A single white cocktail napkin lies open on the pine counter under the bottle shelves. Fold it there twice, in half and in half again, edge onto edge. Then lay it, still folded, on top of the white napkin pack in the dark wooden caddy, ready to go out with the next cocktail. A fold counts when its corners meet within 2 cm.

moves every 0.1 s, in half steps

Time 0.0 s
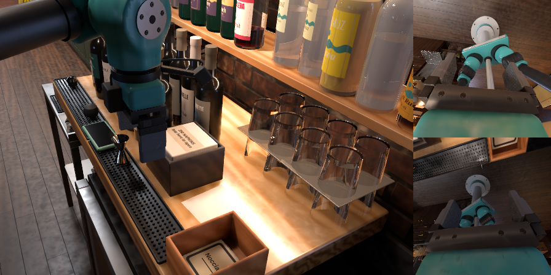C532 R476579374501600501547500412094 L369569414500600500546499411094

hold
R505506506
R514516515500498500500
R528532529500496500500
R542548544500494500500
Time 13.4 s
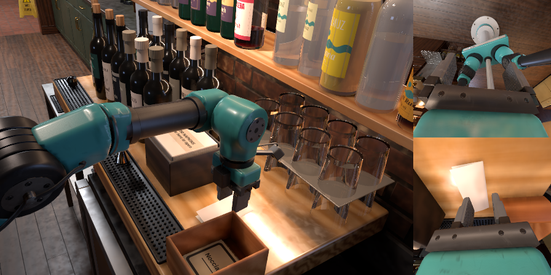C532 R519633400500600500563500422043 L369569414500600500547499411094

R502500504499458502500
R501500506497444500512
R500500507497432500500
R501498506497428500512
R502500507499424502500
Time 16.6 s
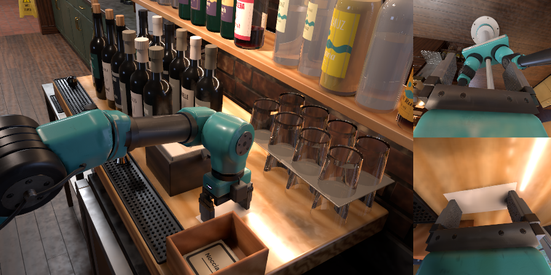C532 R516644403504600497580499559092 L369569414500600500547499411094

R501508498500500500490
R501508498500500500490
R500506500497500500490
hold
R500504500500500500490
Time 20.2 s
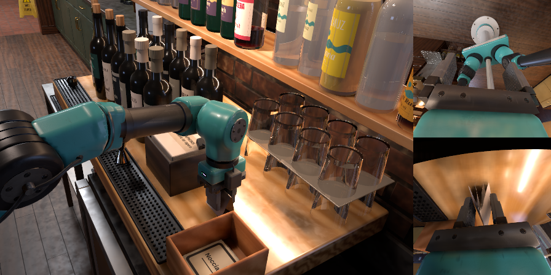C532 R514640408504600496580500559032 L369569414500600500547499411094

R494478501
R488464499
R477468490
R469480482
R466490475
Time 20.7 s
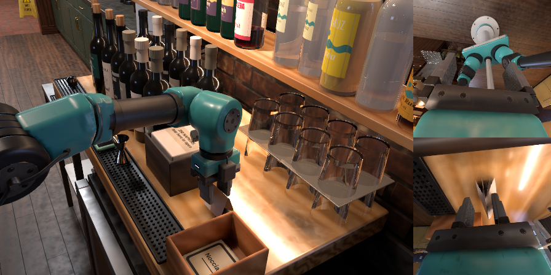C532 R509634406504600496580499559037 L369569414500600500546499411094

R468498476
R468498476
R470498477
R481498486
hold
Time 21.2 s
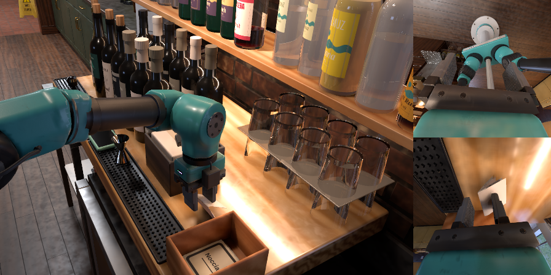C532 R501633400504600496580499559037 L369569414500600500547499411094

hold
hold
hold
hold
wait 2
R500500500500510500500
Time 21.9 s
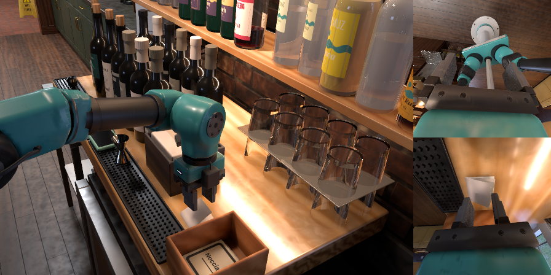C532 R501633400504600496580500559037 L369569414500600500547499411094

R500502500502522501503
R500502500502540501500
R500502500500554500500
R500500500501564498500
R502500501501570498500
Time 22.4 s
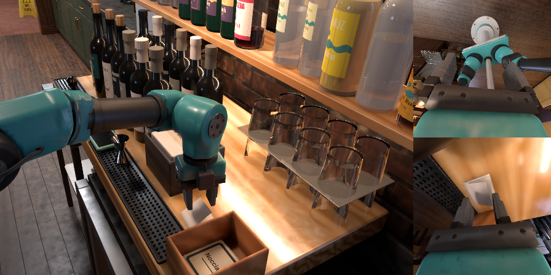C532 R501634400502600496597499523040 L369569414500600500547499411094

R503500500503572500500
R502502501503572500503
R500502500501574498500
R500502500501574498500
R500502500503572500500
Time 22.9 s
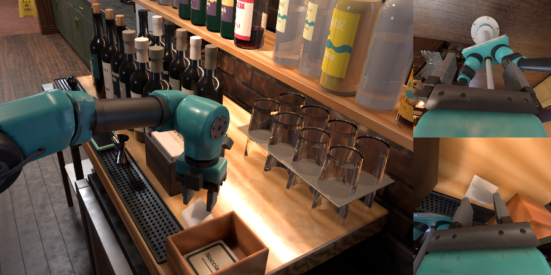C532 R502634400500600498590499456043 L369569414500600500547499411094

R500502500503572500503
R502502501501566498500
R502500501501560498500
R500500500500542500500
R500500500500526500500
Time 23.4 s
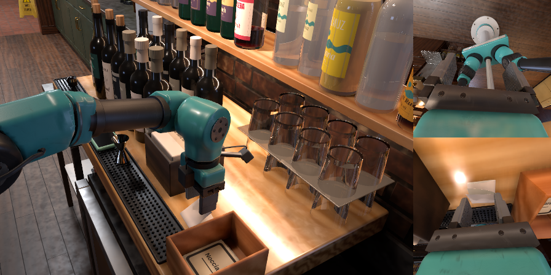C532 R502634400500600500553500416046 L369569414500600500547499411094

R500500500502516501500
R500500500502510501500
hold
hold
hold
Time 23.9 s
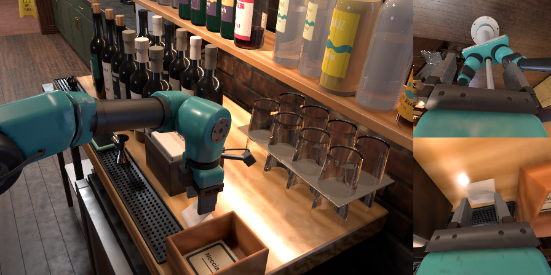C532 R502634400500600500544500410046 L369569414500600500547499411094

R489510494500498500500
R478520489500496500497
R480524490501496498500
R486528495
R492530497500498500500
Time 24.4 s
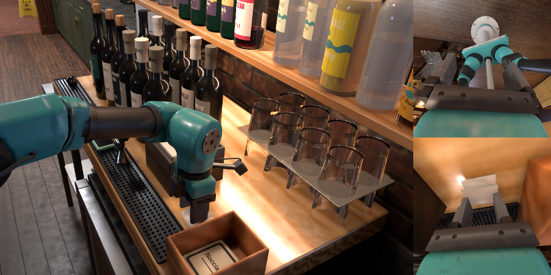C532 R498640398500600501546501411043 L369569414500600500547499411094

R498528499
R500524500
R500520500
R501512498
R500504500500500500510
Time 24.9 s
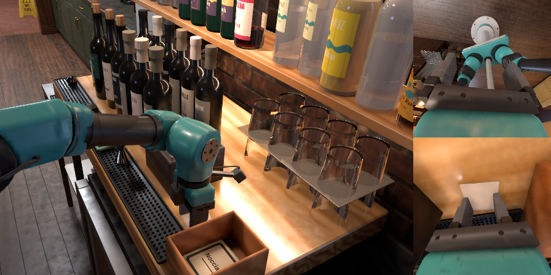C532 R498645398500600501546501411043 L369569414500600500547499411094

R502486501
R504468501500500497522
R512462504502500494500
R520468510506500489517
R520478513506500489500
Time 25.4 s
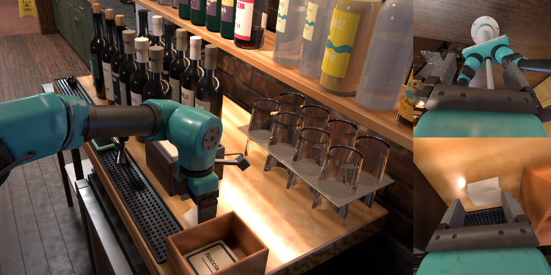C532 R501637400506600503546500411078 L369569414500600500547499411094

R517482510506500489500
R511492506
hold
hold
hold
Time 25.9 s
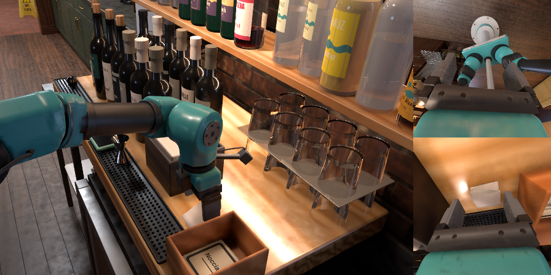C532 R503636401509599505546500411078 L369569414500600500547499411094

R495504494498498503488
R491506488497494508473
R488508486496492509500
R486508485496492509475
R488514486496494509500
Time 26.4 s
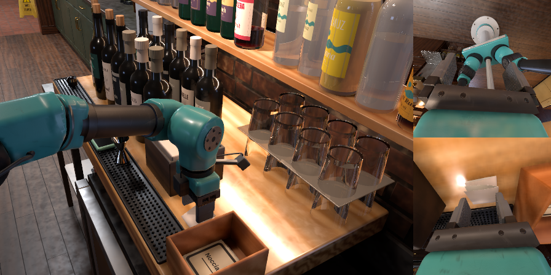C532 R500637397502600502551500414046 L369569414500600500547499411094

R491518488495494506500
R496522495
R500522497
R500522500
R500518500
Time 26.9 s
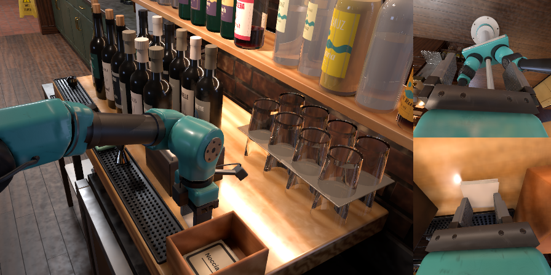C532 R499643396500600500553500415044 L369569414500600500547499411094

R500516500
R500514500
R500510500
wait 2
R500498500
R500486500
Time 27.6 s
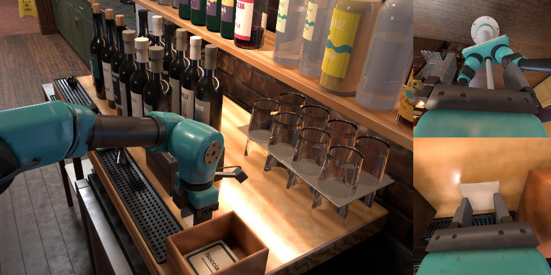C532 R499644396500600500553500415044 L369569414500600500547499411094

R500476500
R500472503500500500511
R504474505502504497500
R511478508505508494519
R514482511504510491500
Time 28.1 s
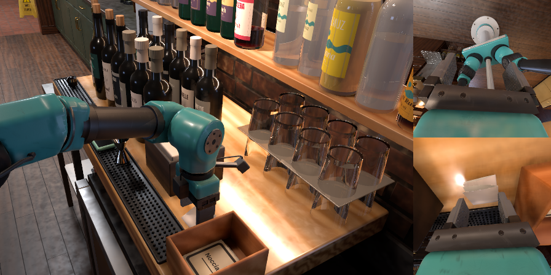C532 R500638397502600501551500414059 L369569414500600500547499411094

R515488514504510491514
R512492514504510491500
R512496511505508494500
R506496505502504497500
hold
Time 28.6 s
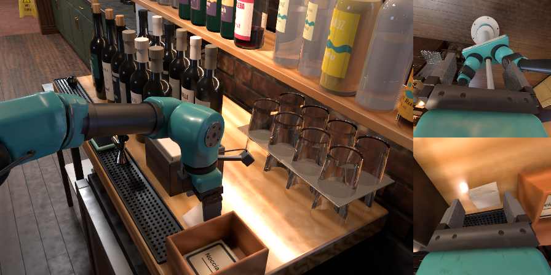C532 R503636400509599505544500410078 L369569414500600500547499411094

hold
hold
R494504495499498502490
R487506490496498505477
R482506487497498508500
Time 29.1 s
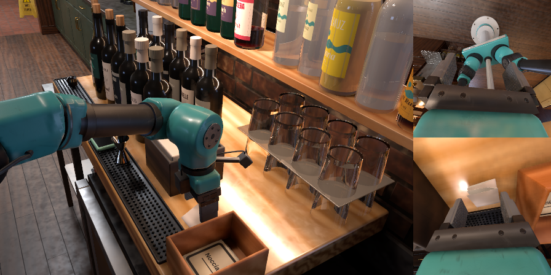C532 R502636399507600503545500411063 L369569414500600500547499411094

R481508486497496508475
R482510484497496508500
R482512487497496508500
R489516492
R495520496
